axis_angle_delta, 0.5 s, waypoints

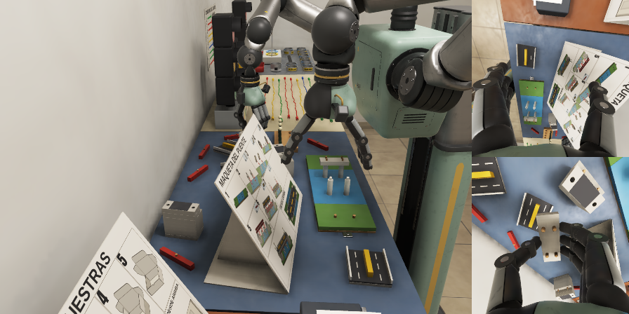R 456 -119 171, 0 0 -100, -78 62 0, 27, tips 0 -23 145, 23 21 147, 0 22 146, -23 22 147. L 339 404 310, 0 0 -100, 100 -9 0, 126, tips 0 76 145, 23 -74 147, 0 -74 147, -23 -74 147. Base. Camera 517 1082 636, -1 -90 -43, -100 2 -3

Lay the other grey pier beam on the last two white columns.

right position: -2.7 -0.8 0.2; rotation: 0.01 0.03 -1.00 6.7; gripper: 1.2; thumb: 0.0 1.3 -0.4; index: 0.0 -0.8 -0.2; middle: 0.0 -0.6 -0.2; ring: 0.0 -0.7 -0.2
left position: 0.0 0.0 0.0
base: 0.0 0.0 0.0
